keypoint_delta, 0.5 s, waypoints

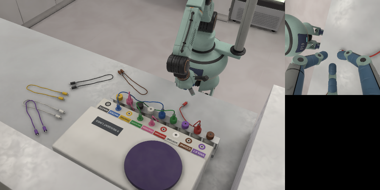R 234 894 961, 35 86 38, -60 52 -61, 24, tips 0 -20 147, 18 10 146, -17 10 147. Base. Camera 1027, 1 70 71, 100 -1 0

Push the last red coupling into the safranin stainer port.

R473597500532462519534482522t500500500i500501500m499500500 B500500500
